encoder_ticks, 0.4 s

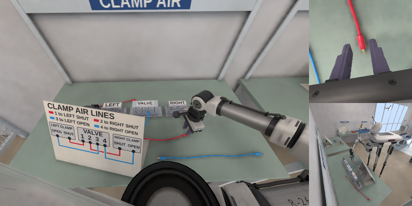R joints 75 104 -103 132 97 -69 113, 582 -56 62, -4 7 -100, 86 51 0, 28. Torso joints 686. Base. Head 16 49. Camera 245 21 625, 63 18 -76, 27 -96 0
2899,3236,882,3546,3152,1259,3329,28,686,0,0,2048,2229,2606

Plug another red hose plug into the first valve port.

2882,3197,803,3521,3074,1290,3331,28,687,0,0,2048,2229,2606
